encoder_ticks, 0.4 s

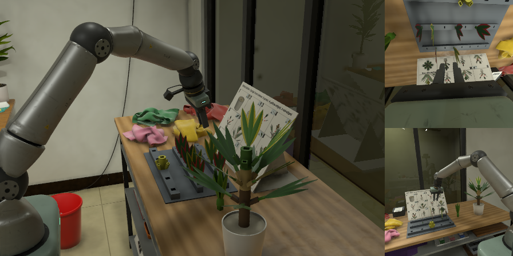R joints -20 37 13 78 -11 48 30, 630 311 215, 28 13 -95, -10 99 11, 20. Torso joints 505. Base. Camera 230 -918 703, 26 89 -37, 96 -29 -2
1820,2464,2191,2937,1918,2599,2394,20,505,0,0,2048

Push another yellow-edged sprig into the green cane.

1720,2598,2130,2770,1870,2683,2504,20,505,0,0,2048
